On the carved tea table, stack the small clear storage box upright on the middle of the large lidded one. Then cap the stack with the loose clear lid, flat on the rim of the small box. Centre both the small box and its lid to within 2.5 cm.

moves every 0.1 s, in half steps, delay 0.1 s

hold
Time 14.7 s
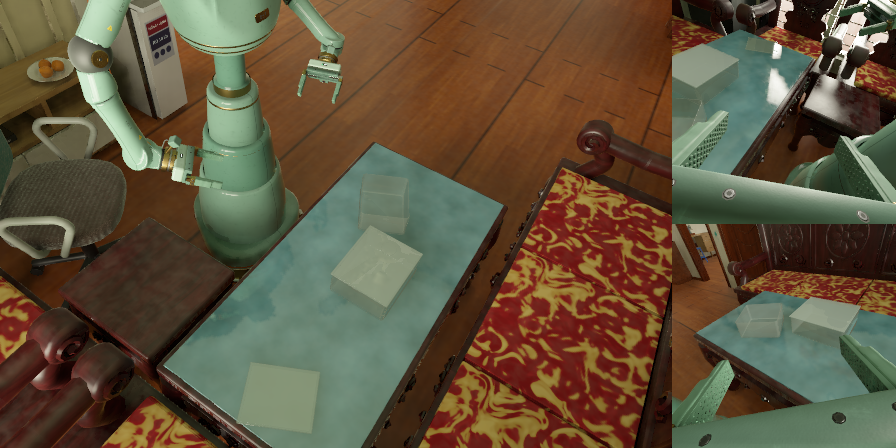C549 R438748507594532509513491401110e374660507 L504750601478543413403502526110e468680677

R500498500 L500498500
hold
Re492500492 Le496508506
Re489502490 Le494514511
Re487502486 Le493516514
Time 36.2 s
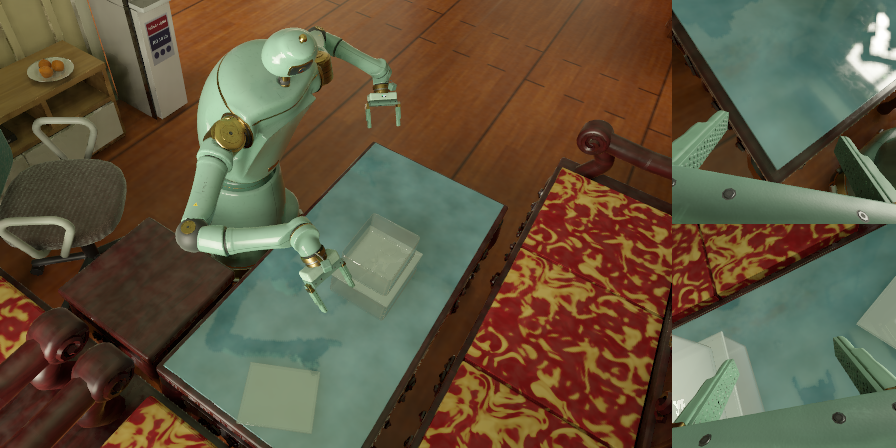C549 R521794423548577457426509433099e423757457 L574808642514571431402500480110e502757710

R448536420504522501500
R446536419503524502500
R444538418502524504500
R443536416501526506505
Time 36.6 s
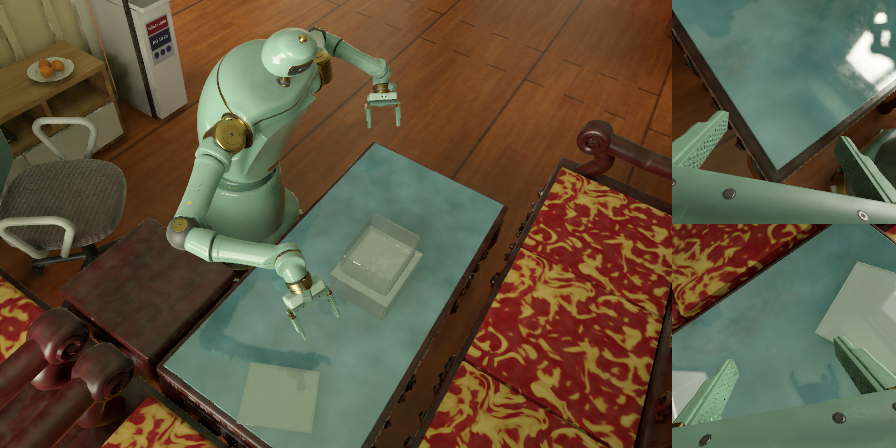C549 R511801408541578453417510445099e420758458 L574808642514571431402500480110e502757710

R443538416500526507500
R445538421500526507500
R443540419501528508500
R446540422500528510500
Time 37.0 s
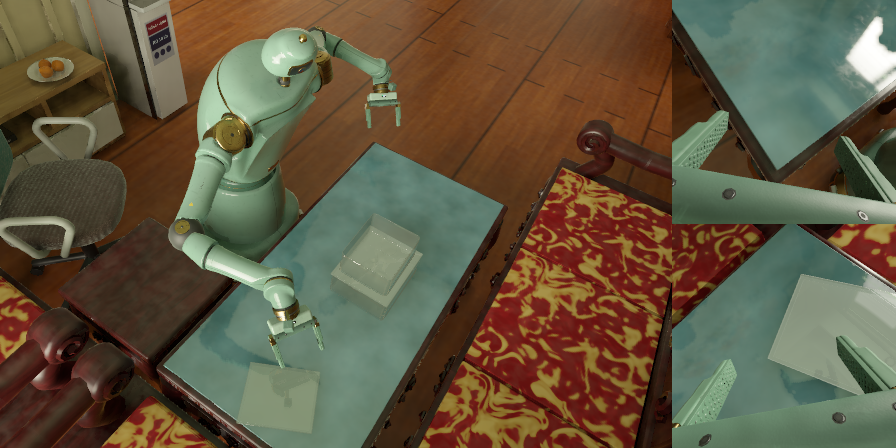C549 R498809390527580447408506462104e424760457 L574808642514571431402500480110e502757710

R453544429498526509500
R459552441500524507500
R474560465499520504503
R488564486500514503500
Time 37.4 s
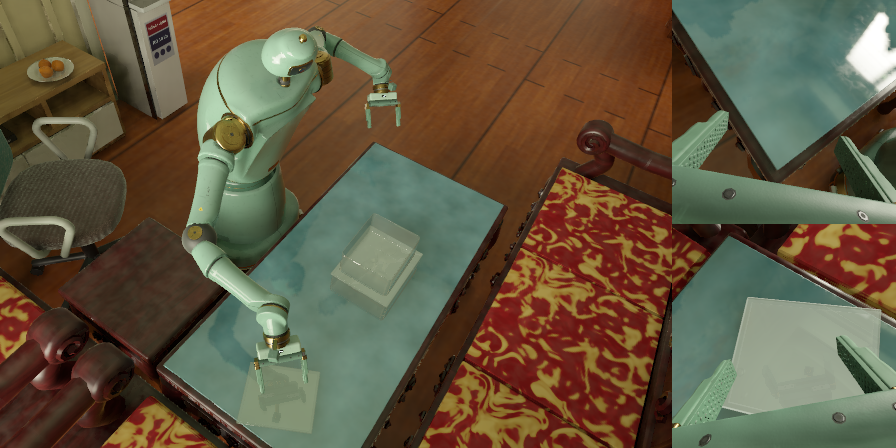C549 R488820375512582444402501480104e433765458 L574808642514571431402500480110e502757710

R498542496499508502494
hold
R500500503
hold
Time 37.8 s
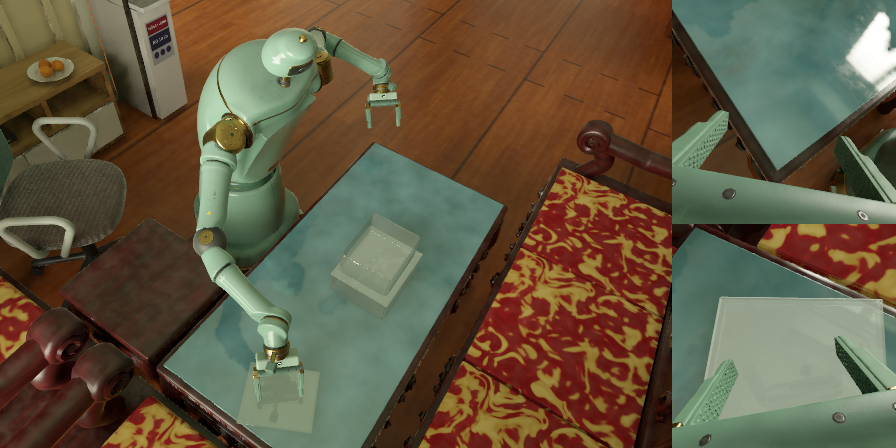C549 R488828375508582443401500485101e436768458 L574808642514571431402500480110e502757710

hold
hold
R500500500
R500514500
R500528500
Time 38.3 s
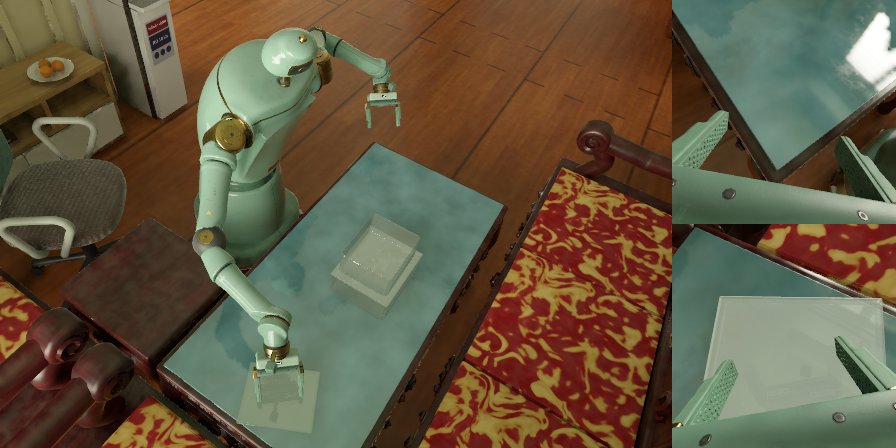C549 R488829375509582443401500485101e436768459 L574808642514571431402500480110e502757710

R500526500
R500514500
R499512502501500498500
hold
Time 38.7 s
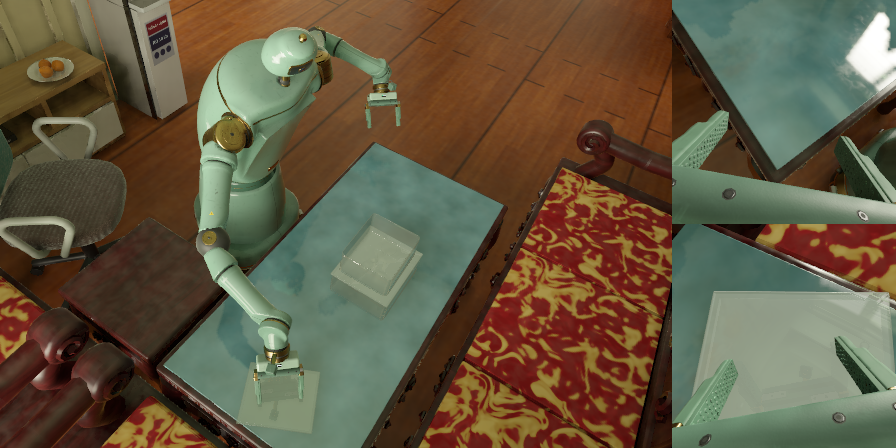C549 R488832374508581443401499485101e438770459 L574808642514571431402500480110e502757710

R490512507503504500500
R478510516503506500500
R463512525503510500500
R451512531504516498500
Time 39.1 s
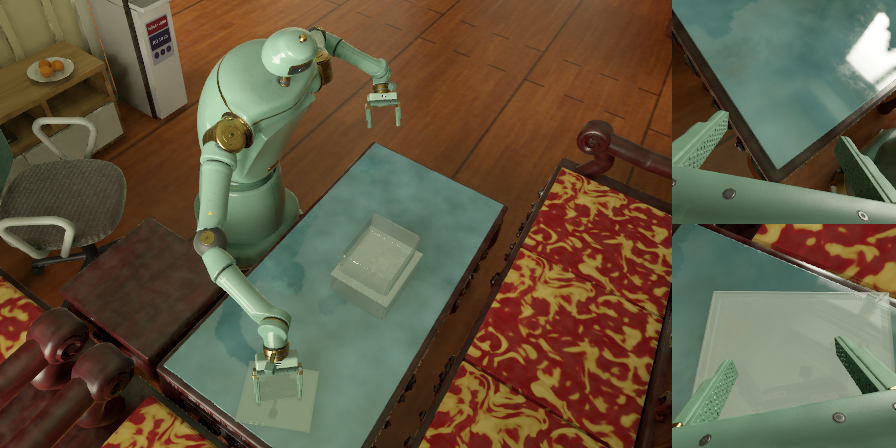C549 R485831376507581442401499488101e432769459 L574808642514571431402500480110e502757710

R438510538504520498500
R429512544503522500500
R425512549504524498500
R424512550504524498500
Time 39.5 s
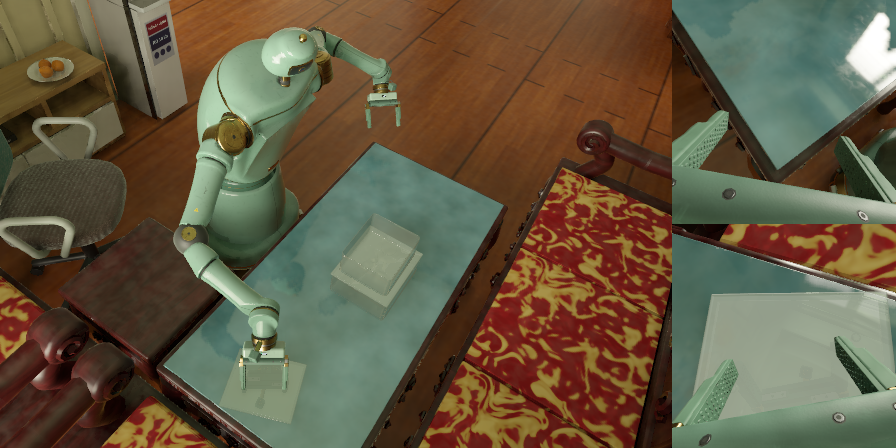C549 R470831386497581441400500504100e418764460 L574808642514571431402500480110e502757710

R424512550504524498500
R424512550504524498500
R426512552504524498500
R426512552504524498500
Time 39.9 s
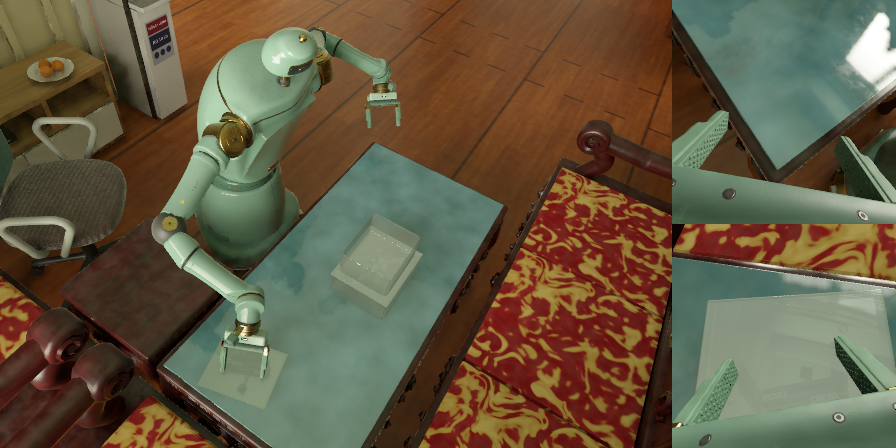C549 R457831395489581442402500518100e406755462 L574808642514571431402500480110e502757710

R423512552504524498500
R424512550504526498500
R426512552504526498500
R425512553504524498500
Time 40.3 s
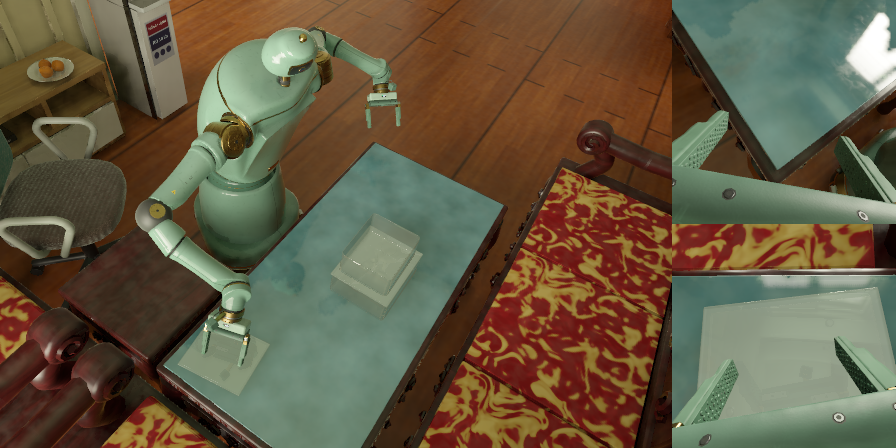C549 R441831405479581445406500535100e399745464 L574808642514571431402500480110e502757710

R425512553504524498500
R429512551504524498500
R455512533504516498500
hold
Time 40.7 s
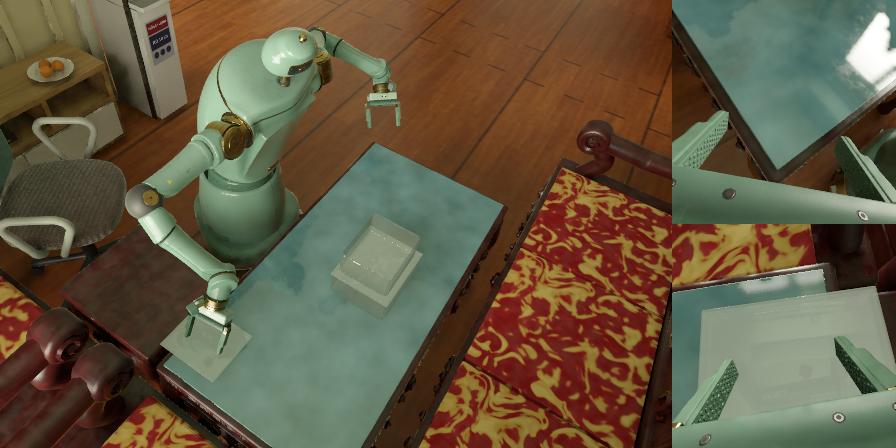C549 R427831414471581449413500549100e396735466 L574808642514571431402500480110e502757710

R494512505
R495512504501502498500
hold
hold
R494484505500494507489
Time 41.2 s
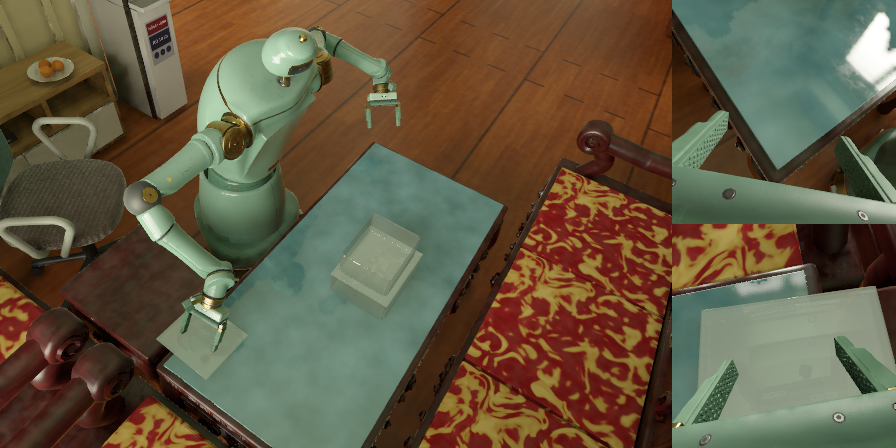C549 R426831415471581450413500550100e396735466 L574808642514571431402500480110e502757710

R488460509497486518482
R482458511495482526500
R476476519497482530494
R471490521497480530500
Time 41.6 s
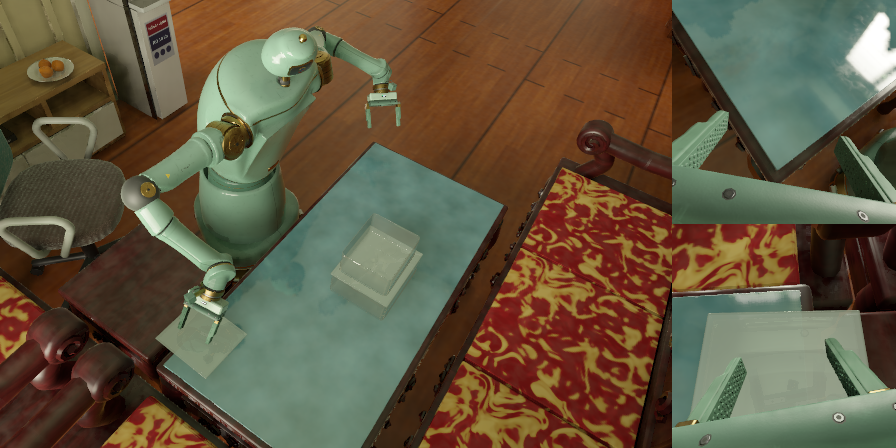C549 R422824418463574444409485539076e396731467 L574808642514571431402500480110e502757710

R471492521497480530494
R473492522499482532500
R473492522499482532494
R473494522496482532500
